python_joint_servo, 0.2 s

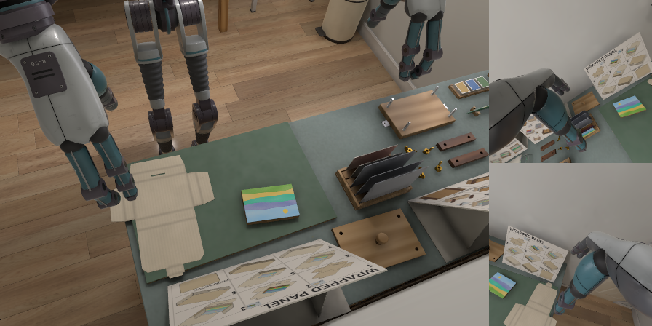R joints 107 48 -62 102 -105 92 -125, 731 -189 517, -9 18 -98, 100 -3 -9, 119, tips 21 -13 152, 30 130 154, 6 130 155. L joints 74 56 -21 121 64 -109 39, 612 335 483, 0 0 -100, -100 0 0, 119, tips 21 14 152, 30 -130 154, 6 -130 154. Torso joints 525. Base. Camera 1029 -133 940, -46 22 -86, 30 95 8
right.servo_j([1.860, 0.836, -1.083, 1.772, -1.834, 1.598, -2.177])
right.gripper.move(0.119)
right.move_thumb(0.021, -0.013, 0.152)
right.move_index(0.030, 0.130, 0.154)
right.move_middle(0.006, 0.130, 0.155)
left.servo_j([1.298, 0.974, -0.373, 2.110, 1.113, -1.894, 0.685])
left.gripper.move(0.119)
left.move_thumb(0.021, 0.014, 0.152)
left.move_index(0.030, -0.130, 0.154)
left.move_middle(0.006, -0.130, 0.154)
torso.move(0.525)
base.move(0.000, 0.000, 0.000)

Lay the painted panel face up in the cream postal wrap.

right.servo_j([1.846, 0.843, -1.100, 1.774, -1.738, 1.542, -2.061])
left.servo_j([1.297, 0.974, -0.374, 2.110, 1.113, -1.894, 0.685])
